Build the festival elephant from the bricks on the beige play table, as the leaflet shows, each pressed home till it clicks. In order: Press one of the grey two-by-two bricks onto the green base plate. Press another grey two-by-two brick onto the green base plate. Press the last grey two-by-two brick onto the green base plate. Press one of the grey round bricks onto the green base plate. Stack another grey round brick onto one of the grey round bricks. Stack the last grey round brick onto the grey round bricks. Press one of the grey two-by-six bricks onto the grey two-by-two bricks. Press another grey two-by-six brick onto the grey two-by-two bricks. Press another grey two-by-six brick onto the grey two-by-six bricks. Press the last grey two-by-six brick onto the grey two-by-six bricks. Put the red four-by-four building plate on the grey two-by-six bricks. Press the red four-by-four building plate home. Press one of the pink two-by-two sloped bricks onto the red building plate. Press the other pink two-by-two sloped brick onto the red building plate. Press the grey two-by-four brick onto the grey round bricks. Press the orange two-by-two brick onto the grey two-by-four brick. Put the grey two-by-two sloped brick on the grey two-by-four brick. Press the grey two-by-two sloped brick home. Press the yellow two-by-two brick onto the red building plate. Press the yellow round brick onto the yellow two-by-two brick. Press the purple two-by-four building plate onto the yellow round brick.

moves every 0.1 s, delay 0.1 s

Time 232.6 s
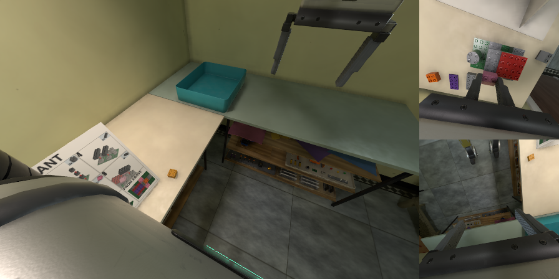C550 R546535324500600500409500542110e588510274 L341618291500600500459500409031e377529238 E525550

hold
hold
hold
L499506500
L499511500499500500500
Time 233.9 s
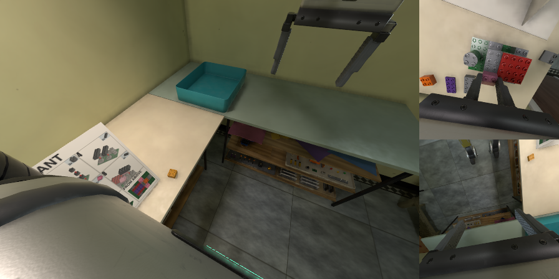C550 R546535324500600500409500542110e588510274 L341622291500600500459500409031e377531240 E525550

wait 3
L500505500
L500508499
hold
hold
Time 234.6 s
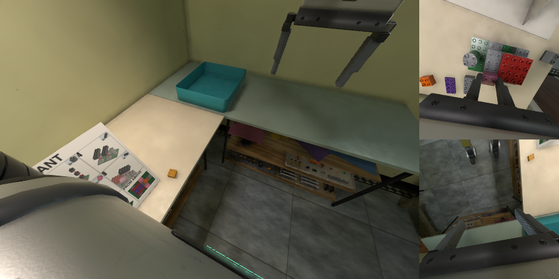C550 R546535324500600500409500542110e588510274 L341623291500600500459500409031e376531240 E525550

hold
L500503499
L499502499500500499515
L499501499500500499510
L500499500
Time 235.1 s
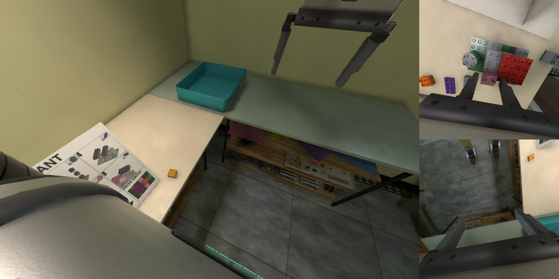C550 R546535324500600500409500542110e588510274 L341623291501600500460500409041e377532240 E525550

L500490501e501499496
L499482500
L499479500
L501481500
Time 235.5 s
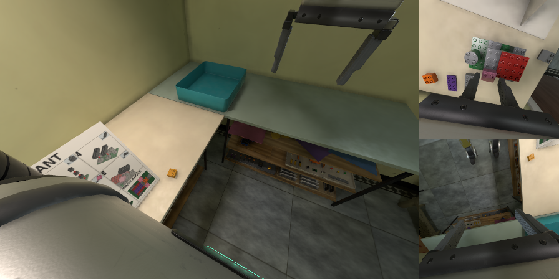C550 R546534324500600500409500542110e588510274 L341616291501600500459500409041e377529238 E525550

L501489500
hold
hold
hold
B498500500
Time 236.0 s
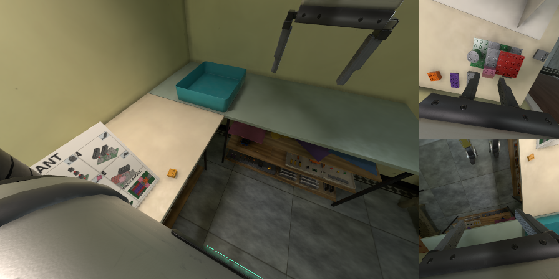C550 R546534324500600500409500542110e588510274 L341614291501600500459500409041e377527237 E525550

B491500500
B481500500
B470500500
B460500500
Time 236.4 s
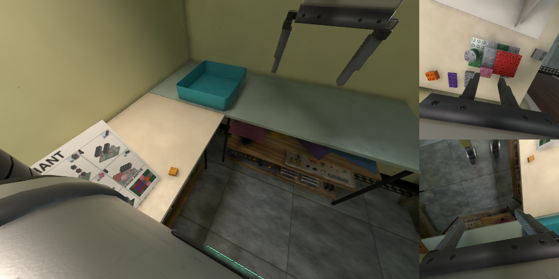C550 R546535324500600500409500542110e587510271 L341614291501600500459500409041e376527235 E525550

B451500500
B444500500
B439500500
B435500500
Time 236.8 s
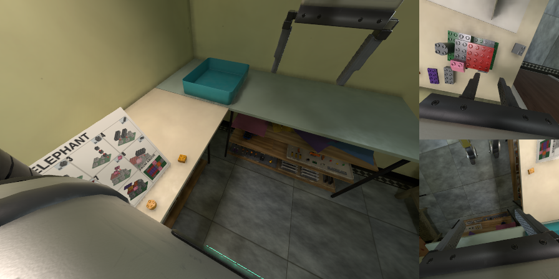C550 R546535324500600500409500542110e587510270 L341614291501600500459500409041e376527234 E525550

B432500501
B431500501
B431500500
B433500500
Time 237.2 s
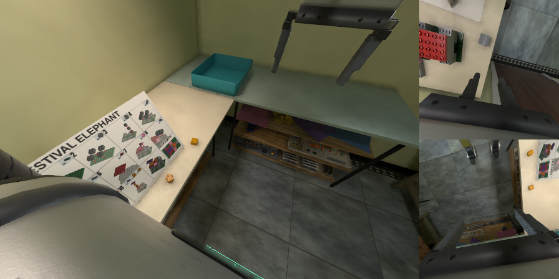C550 R546534324500600500409500542110e587510270 L341614291501600500459500409041e376527234 E525550

B437500500
B443500500
B450500500
B458500500
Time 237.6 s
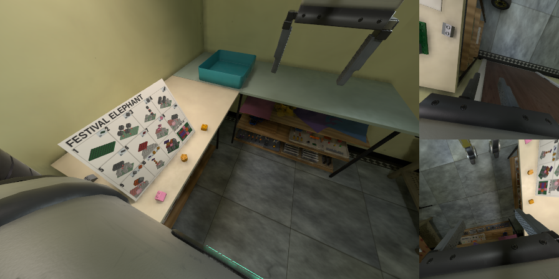C550 R546534324500600500409500542110e587510272 L341614291501600500459500409041e376527235 E525550

B467500500
B477500500
B487500500
hold
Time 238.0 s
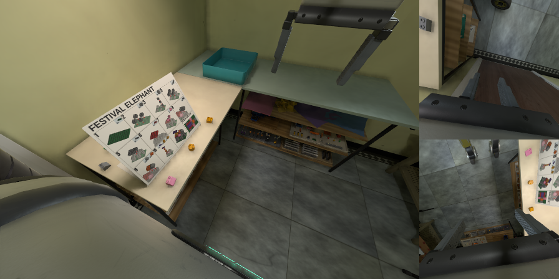C550 R546534324500600500409500542110e588510274 L341614291501600500459501409041e377527237 E525550

hold
hold
hold
hold
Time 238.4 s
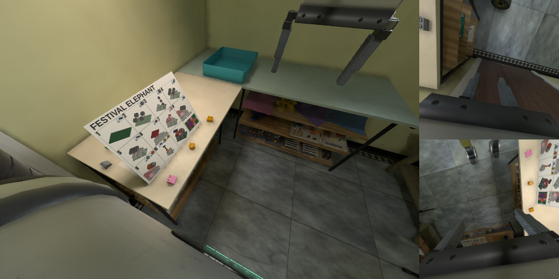C550 R546534324500600500409500542110e588510273 L341614291501600500459500409041e377527237 E525550

hold
hold
L513496502500500500510
L527491504
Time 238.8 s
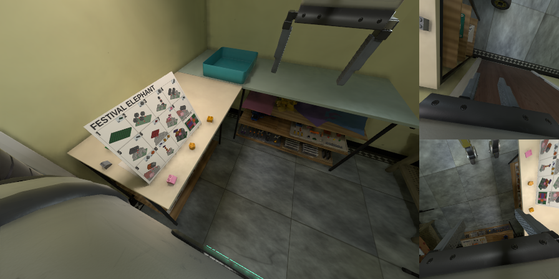C550 R546534324500600500409500542110e588510274 L343613291501600500460500409051e378526237 E525550

L538486507500499500500
L545482509500498500500e505484491
L550482510500498500500e505486492
L551484510500497500500e504487495
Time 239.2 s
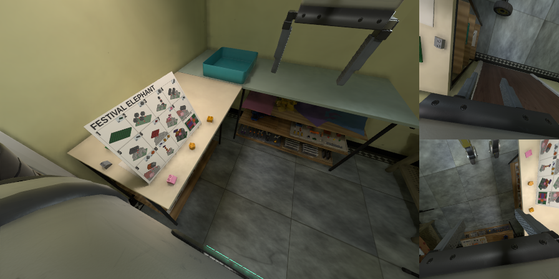C550 R546534324500600500409500542110e588510274 L361606295500600500461500408051e380519233 E525550

L552487511500497499500e502489500
L553489512500497499500e500491503
L553491512500497500500e497496509
L552493513500497500500e495499514
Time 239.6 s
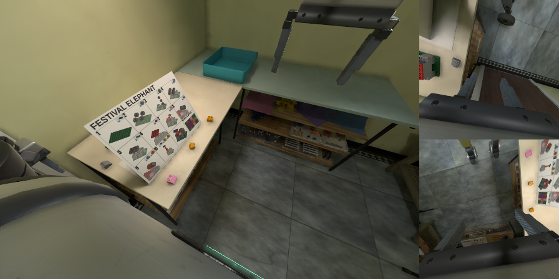C550 R546534324500600500409500542110e588510274 L383601299500600500466500406051e380516234 E525550

L553496513500497499500e493502521
L554499513500497499500e491506526
L554501513500497500500e490510535
L553506512500497500500
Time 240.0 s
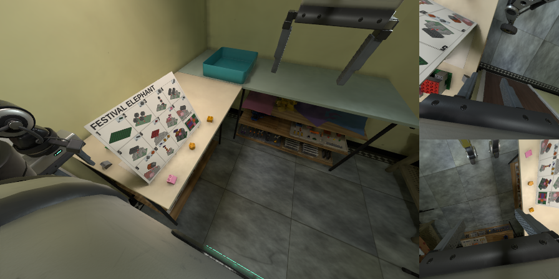C550 R546534324500600500409500542110e588510274 L406600305500600500469500405051e376518246 E525550

L552511512500497499500
L552515512500496499500
L551519513500496500500
L549522512500497500500
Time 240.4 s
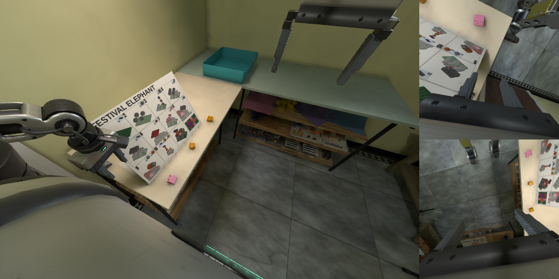C550 R546534324500600500409500542110e588510274 L428606310500600500474500403051e375524271 E525550

L546527510500497500500
L545530508500497499500
L542528506
L538525506501498500500
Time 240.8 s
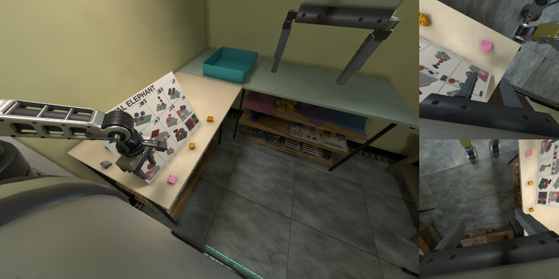C550 R546534324500600500409500542110e588510274 L447618314500600499477499403051e384533297 E525550

L530524505
L521522504
L511517502e513506515
L504511500
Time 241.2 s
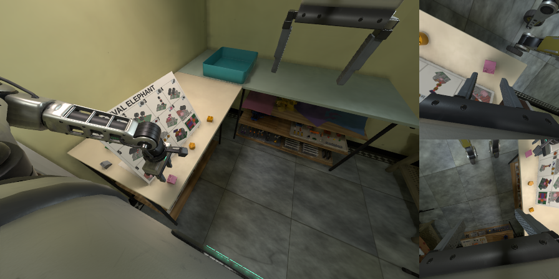C550 R546534324500600500409500542110e588510274 L457628315499600500479500402051e393540309 E525550

L501505500
hold
hold
L500500500
hold
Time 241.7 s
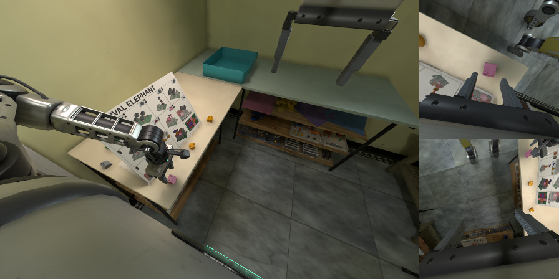C550 R546535324500600500409500542110e588510274 L457629315500600500479500402051e394540310 E525550

hold
L500508500
L501516500
L501520500
L501518500500501499500
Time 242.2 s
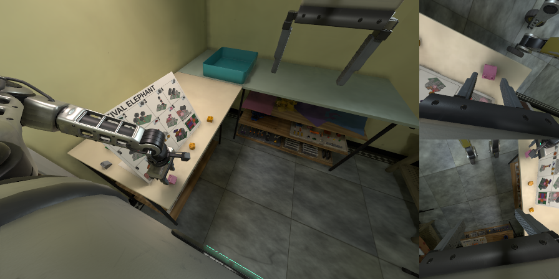C550 R546535324500600500409500542110e588510274 L457635315500600500479500402051e396542311 E525550

L500513500
L499507500500500500500
hold
L500501500
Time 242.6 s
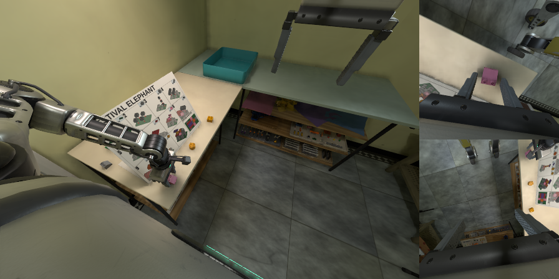C550 R546535324500600500409500542110e588510274 L457638315500600500478500402051e397544312 E525550

L500500500500500500460
L500500500500500500460
L500500500500500500464
hold
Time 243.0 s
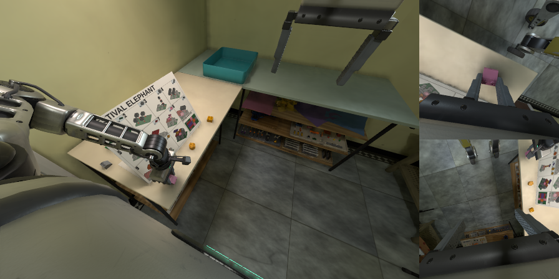C550 R546535324500600500409500542110e588510274 L457638315500600500478500402031e397544312 E525550

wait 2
L500487500
L500473500
L498461502
L496454503
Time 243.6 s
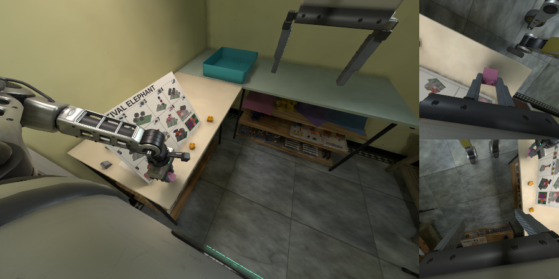C550 R546535324500600500409500542110e588510274 L457629316500600500478500402031e393540309 E525550

L494448505499501500500
L493444506
L494444505500502500500
L494446504
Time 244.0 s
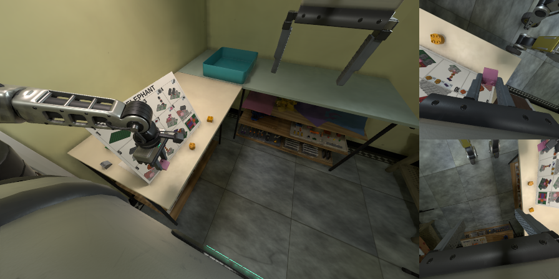C550 R546535324500600500409500542110e588510274 L454605318501600500477500403031e386533301 E525550

L493448505500502501500
L492448506499503501500
L489449510499503500500
L485450514500502500500
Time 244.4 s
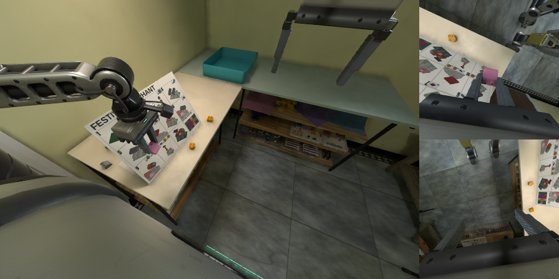C550 R546535324500600500409500542110e588510274 L451583321500600500473500404031e383529296 E525550

L480453519500502500500
L475458523500502500500
L469467528499502500500
L465476533500502501500
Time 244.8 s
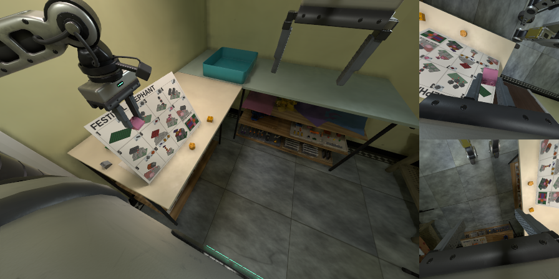C550 R546535324500600500409500542110e588510274 L440566330501600500470500405031e381528292 E525550

L461485536500502501500
L459493537500502501500
L458499538500502501500
L459504539501502500500
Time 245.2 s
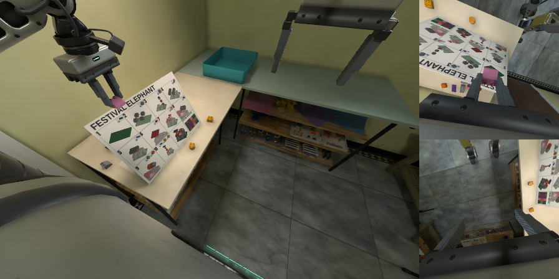C550 R546534324500600500409500542110e588510274 L423562345501600499467499405031e381528292 E525550

L460511537501503500500
L461518535
L464527531501502501500
L467535527501502501500
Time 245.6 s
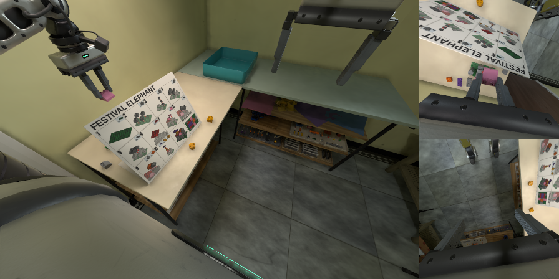C550 R546535324500600500409500542110e588510274 L407568359501600499464500407031e382528294 E525550

L473543522501503501500
L480548517
L485552513500502501500
L488553512
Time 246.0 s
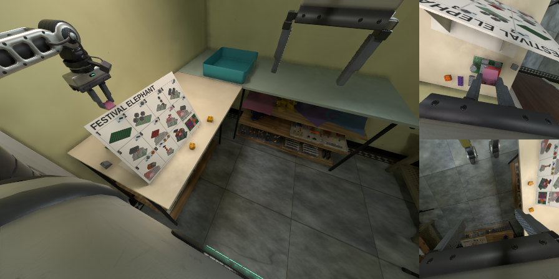C550 R546534324500600500409500542110e588510274 L398588367500600499461499408031e383530297 E525550

L490551510501501500500
L491547509501501500500
L494539507e507505513
L497531505e507503511
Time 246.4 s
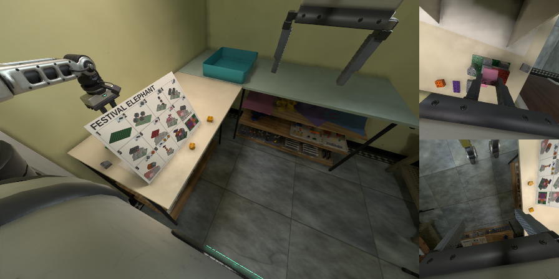C550 R546535324500600500409500542110e588510274 L394608371501600499460499408031e387533302 E525550

L498521503e504502506
L499514501e503502505
L500507501
hold
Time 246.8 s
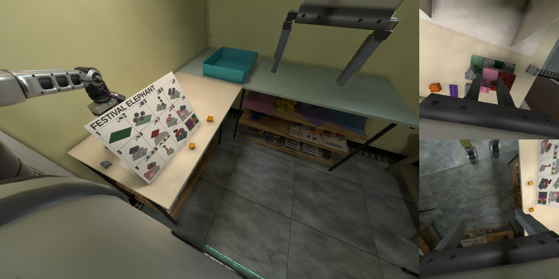C550 R546534324500600500409500542110e588510274 L394614371500600500460500408031e388533304 E525550

hold
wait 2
L501512501
L502522502
L501520502
